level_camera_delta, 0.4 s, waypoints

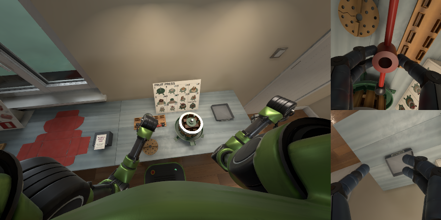R 596 636 297, 3 99 17, -98 0 17, 55, tips 0 -37 146, 12 35 147, -12 36 147. L -110 768 312, -1 100 1, -32 -1 95, 31, tips 0 25 145, 12 -22 146, -12 -23 147. Base. Head -6 59. Camera 950, 0 86 51, 100 0 0

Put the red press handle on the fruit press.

R500500500500500500501t500500500i500501500m500501500 L611453514500508500484t500475490i500519492m500521492 B500500500
